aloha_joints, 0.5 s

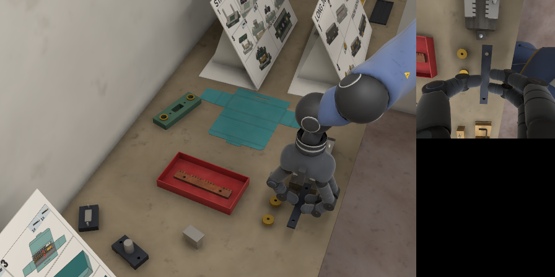R joints 152 24 -106 127 -60 51 0, 453 1 76, -1 1 -100, -94 -33 0, 10, tips 0 -18 159, 15 15 160, -15 15 160. Torso joints 236. Base. Camera 86 670 987, 50 -52 -69, -73 -69 -1
[2.658, 0.425, -1.849, 2.220, -1.045, 0.891, -0.005, 0.07, 0.000, -0.018, 0.159, 0.015, 0.015, 0.160, -0.015, 0.015, 0.160, 0.236, 0.000, 0.000, 0.000]

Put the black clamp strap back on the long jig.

[2.701, 0.533, -1.955, 2.239, -1.126, 0.886, -0.199, 0.00, 0.000, -0.007, 0.153, 0.015, 0.006, 0.156, -0.015, 0.006, 0.156, 0.236, 0.000, 0.000, 0.000]
